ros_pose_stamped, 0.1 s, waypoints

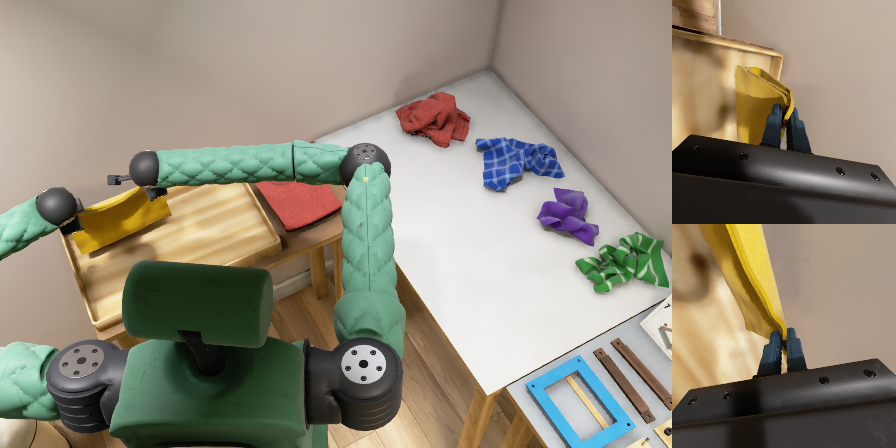R 738 308 189, 49 26 -83, 73 39 56, 8. L 636 499 188, 49 26 -83, 73 39 56, 8. Base. Camera -407 -234 1620, 57 3 -82, 1 -100 -4
right_pose: {position: {x: 0.7381, y: 0.3081, z: 0.1893}, orientation: {x: 0.492, y: 0.821, z: 0.248, w: 0.150}}
right_gripper: {position: 0.0083}
left_pose: {position: {x: 0.6357, y: 0.4985, z: 0.1882}, orientation: {x: 0.492, y: 0.820, z: 0.248, w: 0.152}}
left_gripper: {position: 0.0084}
base: {forward: 0.0000, left: 0.0000, turn_left: 0.000}

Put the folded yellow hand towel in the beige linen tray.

right_pose: {position: {x: 0.7231, y: 0.3029, z: 0.1743}, orientation: {x: 0.492, y: 0.821, z: 0.248, w: 0.150}}
right_gripper: {position: 0.0076}
left_pose: {position: {x: 0.6207, y: 0.4934, z: 0.1732}, orientation: {x: 0.492, y: 0.820, z: 0.249, w: 0.152}}
left_gripper: {position: 0.0075}
base: {forward: 0.0000, left: -0.0001, turn_left: 0.000}
